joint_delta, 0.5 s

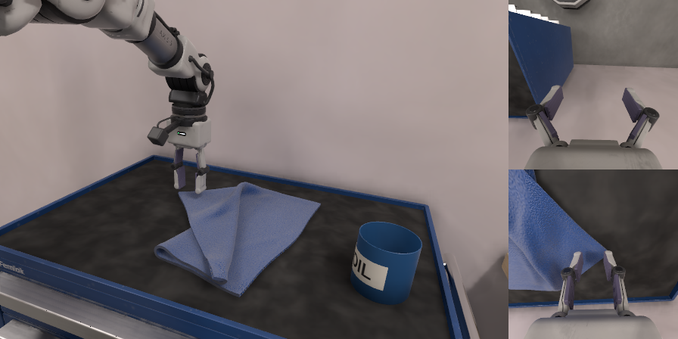R joints 114 -3 51 1 -62 4, 722 -221 35, 0 0 -100, 5 100 0, 36. L joints 151 0 94 0 -57 0, 563 248 198, 0 0 -100, 0 100 0, 96. Torso joints 698. Camera 150 -551 321, 88 30 -36, 34 -94 5

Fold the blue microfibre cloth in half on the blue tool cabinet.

R503502507500505499500 L500500499500500500500
